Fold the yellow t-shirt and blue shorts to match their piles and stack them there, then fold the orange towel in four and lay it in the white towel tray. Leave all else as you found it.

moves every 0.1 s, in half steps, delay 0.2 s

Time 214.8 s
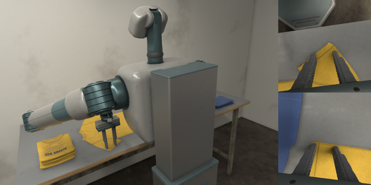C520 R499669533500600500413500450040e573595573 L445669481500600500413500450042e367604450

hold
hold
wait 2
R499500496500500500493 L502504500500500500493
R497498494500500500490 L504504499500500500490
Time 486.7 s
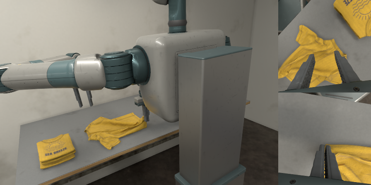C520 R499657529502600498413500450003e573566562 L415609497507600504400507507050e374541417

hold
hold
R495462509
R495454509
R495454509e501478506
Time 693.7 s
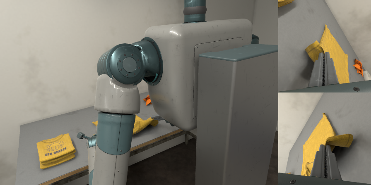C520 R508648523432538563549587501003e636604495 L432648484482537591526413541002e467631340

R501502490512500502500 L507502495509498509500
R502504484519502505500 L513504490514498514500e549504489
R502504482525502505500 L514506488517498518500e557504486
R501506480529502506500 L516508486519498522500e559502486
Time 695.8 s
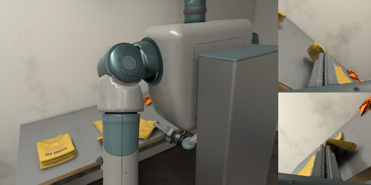C520 R510653512437490577542578546003e627621474 L439653477467489594561422512002e478630335

R500498498
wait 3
R500504498498500502500 L505504495506500499500
R499510496493502507500 L509510493512500496500e476500505
R501518494489502510500 L513516488517500494500e463500511
R503522492486504512500 L512520484523500493500e454500516
R507524489482504513500 L510520483525500491500e455502524
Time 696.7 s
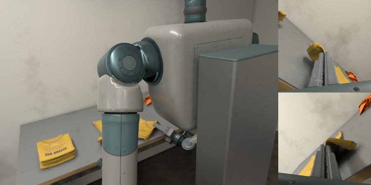C520 R510655512437490577540581543003e626622473 L441654476467485593560420508002e475631336

R509522489480502515500 L510520483525500489500e467504527
R511522488478500515500 L505520481515502480500
R513520490476500517500 L503522481504504471500
R513518490474500518500 L500520482497506466500
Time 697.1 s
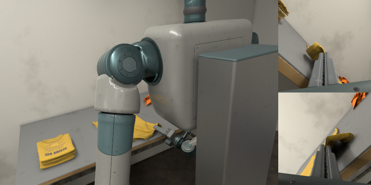C520 R511659511439494579534588533003e626623471 L442658473465475590554416497002e469631340

R513514490474500518500 L498520484493506463500
R511512492476500515500 L494516487491504463500
R509510495476500515500 L493512491491504465500
R510510497478500513500 L493510493490502469500
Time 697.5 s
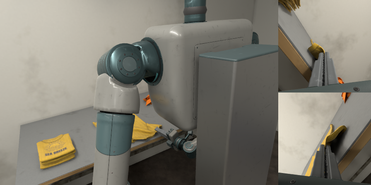C520 R513662509439500579525595519003e628623469 L442662471464485592535406498002e468629335

R510506497480500513500 L493506495490502473500
R508504497483500510500 L493504495493502477500
R506502497487500508500 L495502495495502480500
R504502497491500505500 L497502496496500486500
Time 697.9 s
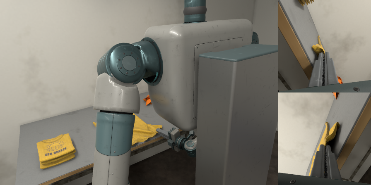C520 R514663509439505579518598507003e630622469 L440663470463496593519402503002e469628331

hold
hold
hold
hold
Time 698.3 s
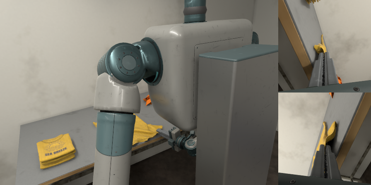C520 R515664509439507579515599503003e631622469 L440664470463500593513401505002e470628330

hold
R502492498506500497500e497498506 L502492498501500504500
R502488498509500495500 L501488496499500510500
R502482498513500492500 L501482494500500516500
R502480500515500490500 L501480492499500520500
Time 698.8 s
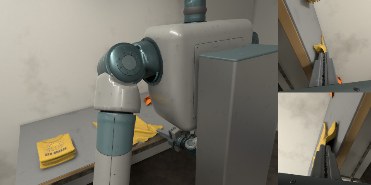C520 R515663509439506579517598505003e631622470 L440663470463499593515401505002e470627330

R504476499518500487500 L503478490499500522500
R506476499522500485500 L502476486500498526500
R506478499524500485500 L502476484500498528500e507498489
R508480499526500482500 L501478480500498530500e505496489
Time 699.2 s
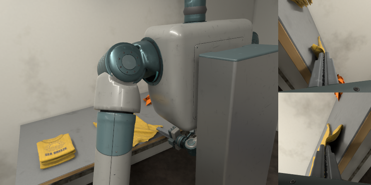C520 R515660509439503580524596515003e631621470 L440660468463495593527404506002e471627329

R512482498526500480500 L499482476496498533500
R514484496525500478500 L498488470494498533500
R517490494521500479500 L497494466492498529500
R517496494516500482500 L500498468493498519500
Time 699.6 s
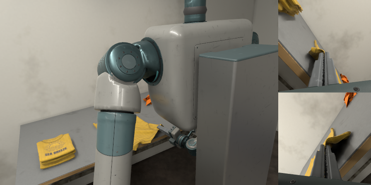C520 R517657509439498579534590528003e632621471 L440657465464490593544411508002e471626326

R513508492501500494500 L501508478494498501500
R505518493487500506500 L504518487498500484500
R501526494476500513500 L507524495498500472500
R497526496472500516500 L506526497500502468500
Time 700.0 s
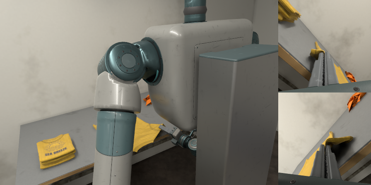C520 R519658508439499579539587531003e634620470 L440658461463492593548413512002e472624323

R497522496472502516500 L506522499498502468500
R497518496476502515500e498500502 L504518499498500472500
R497514494478502513500 L506514501496500474500
R497512496482502513500 L506512501497500476500
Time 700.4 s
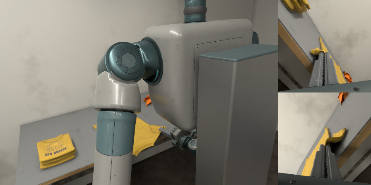C520 R518662508439506579531594517003e634620469 L441662461463500593532406512002e472624322

R497510496483500510500 L504508499497500478500
R500506498485500510500 L502506500498500482500
hold
hold
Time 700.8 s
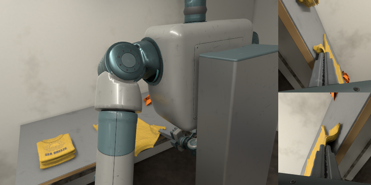C520 R518664507439510579524597507003e633620470 L441664461464506593519403514002e475624322

R500500498
hold
hold
hold
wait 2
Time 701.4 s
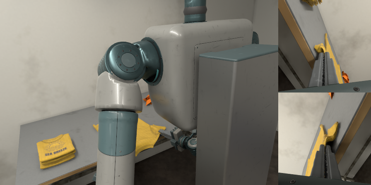C520 R518664507439511579523597505003e634620470 L441664461464507593517403514002e475624322

L502500498
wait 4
R502494498499502504515 L501494496503500495514
R505490491497502506516 L503490492503500494517
R517494473 L509494475503500494500e507490479
R532496451496500503506 L518498455499500494505e513482464
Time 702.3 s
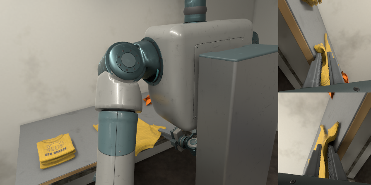C520 R518664507440510579521598504018e634620469 L442663461464506593516402513019e474624321

R545492429490500499500 L529494433495498493500
R553486418484500498500 L535484420490498487500
R542466438484502498500 L524464440490498487500
R526450468488502500500e534478499 L510448468492498489500
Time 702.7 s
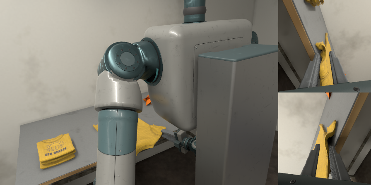C520 R524662497440514578521598498024e640619465 L445663452464510593511402515024e479619313

R513438494490502501500e526478513 L497438492495498491500
R505436505490502501503e519480518 L490436501499500490503
R498450514486506504500 L483450508508498487500
R493464523484510504500 L478466513522496481500
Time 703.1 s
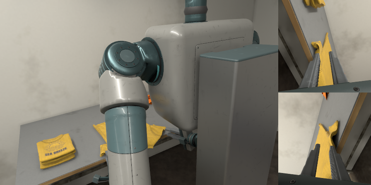C520 R528654494441520578521597491028e645615466 L446654448464516592504402519027e494616309

R488476530481512507500 L470480518529494476500
R484482532481514507500 L466486519531494474500
R483484535478514505500 L467488521530494472500
R485484536478514505503 L471486522530496470504
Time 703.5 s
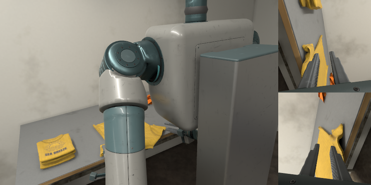C520 R526649498445527579518596479027e644616467 L442649451463508592491401505027e481616309

R487484534478516505500 L473484522530496470500
R486484532479516507500 L471486522528496468500e445510528
R486484532479516507500 L471486522526496468500e459510528
R486484532479516507503 L469486522526498466500e466510529
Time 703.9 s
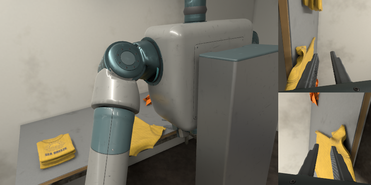C520 R524646505451535580512593466030e639618469 L437647455461499592474404488031e467617313

R488484532478516505500 L469484522526498466500e467510527
R488482532481516507500 L471486522523498464503e471510526
R486484530481516507500 L471484524521498465500
R488484532481518507500 L471484522519500463500
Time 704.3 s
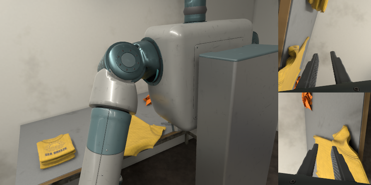C520 R521644510457544579505589454033e634620472 L432645459459493591456414473033e461619318

R486484530478518505500e452510521 L469484524517500463500
R486484530478518505503 L471484522515500462500
R486484528481518507500 L471484524513500460500
R487486526481518507500 L473484524513502460503
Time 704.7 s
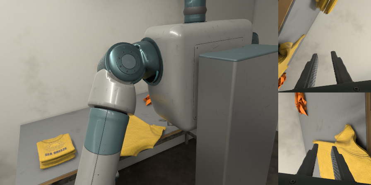C520 R519641516463552577497582444037e626621475 L426643463457493590439429465034e457620322

R487484526481518507500 L473484524511504460500
R487484526478518505500 L471484526507504461500
R487484526478520505500 L471484526504504459500
R487484526480520505504 L475482526502504459503
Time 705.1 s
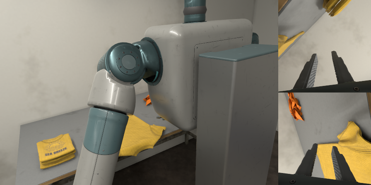C520 R516639520469559574488575435036e618623477 L421640467457497590424447462037e456621324

R487484524481520507500 L477480525500504460500
R487484522481520507500 L480480527497506460500
R485484522479520507500 L481482527492506459500
R485486520480520505500e442500522 L485486524489508461500
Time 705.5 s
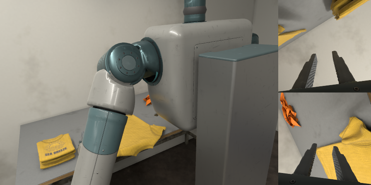C520 R514637525475567570477566429040e609625479 L417637472459506591413467463040e450620326

R490488514486514504500e466484543 L490492516490506473500
Re493466564 L497496506494504485504
R502496502e511452579
Re516442585
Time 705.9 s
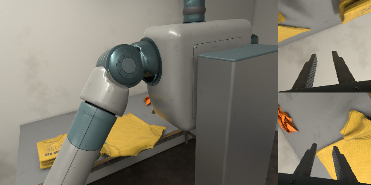C520 R511635528480572566470559425040e602623484 L414636475465517592407482468041e433613329

Re513438583 L502496500500500500497
Re509436582
Re505434578
Re502432574
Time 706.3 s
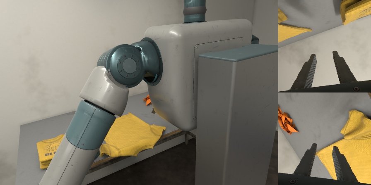C520 R512635528480572566469559426040e604613498 L414636475465518592407482468041e432612329

Re498430571
Re493430568
Re491428566
Re486428560
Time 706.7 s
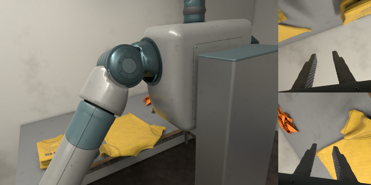C520 R512635528480572566469559426040e604602510 L414636475465518592407482468041e432612329

Re484426559
Re479424555
Re477424554
Re473422550
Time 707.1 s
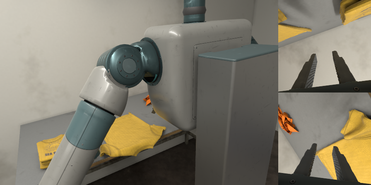C520 R512635528479572566469559426040e601590520 L414636475465518592407482468041e432612329

Re470422547
Re466420543
Re463420539
Re459418536
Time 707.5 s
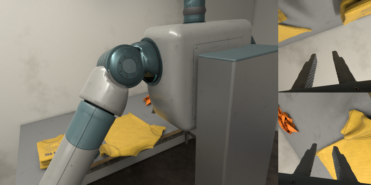C520 R512635528479572566469559426040e597577528 L414636475465518592407482468041e432612329

Re456418532
R500496502496504499504e461426528 L500496502497500494504
R497492508488510502500e476446517 L498490512492502483500
R492488513482516502500 L495486521486504474497
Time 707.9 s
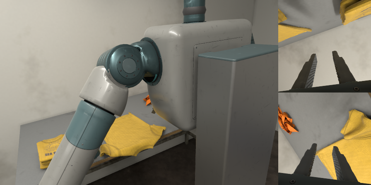C520 R512635528479572566469559426044e590564534 L414636475465518592407483468045e432612329

R488488516480520505497 L493486523480506469500
R486486516478520505500 L497486523475506467500
R488486514478520505500 L501484520471506468500
R488486514478522505500 L505484520469506468500
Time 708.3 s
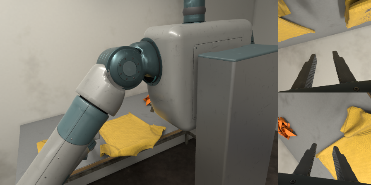C520 R510634530485579560460550423041e588559535 L413634479471532590404496471042e416603336

R487486512478522505500 L507486519466504470500
R485488510478522505500 L511486519464504475500
R485488508478522505500 L513486518462502477500
R487488508478522505500 L516486516461502477500
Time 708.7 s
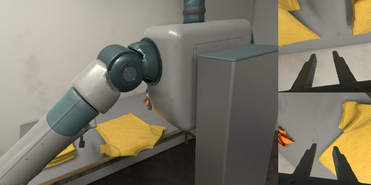C520 R507632533490585551449540424041e588558536 L414632483480552583404507472042e401591346

R487486506478522505500 L518486516461500479500
R487486506478522505500 L522486515459500481500
R486488504478522505500e490488503 L525488517459498483500e478480604
R486488504478522503500e488490502 L527488517458498486500e485484609
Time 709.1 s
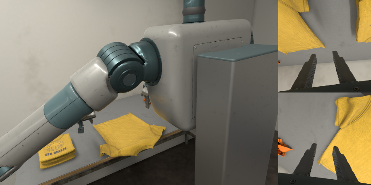C520 R504630534493591541438529427041e588557536 L416630486488571569406513470042e395585360

R486488504478522503500e488492502 L526488515458496488500
R484488502478522503500 L528486514458496488500
R484488500478522503500 L528486514458494490500
R484488498476520503500 L528488514458494492500
